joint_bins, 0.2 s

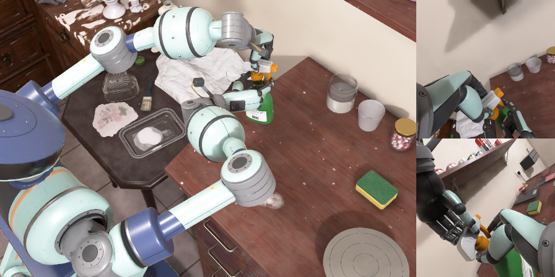R joints 109 22 -115 109 -161 91 14, 669 -54 231, 89 42 -17, 43 -90 4, 29, tips 15 17 124, 13 79 125, 6 44 67, -10 41 59. L joints 108 -5 -81 48 64 -93 65, 677 -51 274, -1 1 -100, -96 -27 0, 18, tips 14 -27 124, 19 -60 126, 4 -60 125, -13 -58 121. Torso joints 379. Camera -22 -776 1286, 34 50 -80, 76 -64 -7

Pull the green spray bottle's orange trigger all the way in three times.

128 130 128 128 127 127 128 60 128 125 128 128 132 128 128 128 128 128 128 128 128 128 128 128 128 128 128 8 128 128 128 128 128 128 128 128 128 128 128 128 128
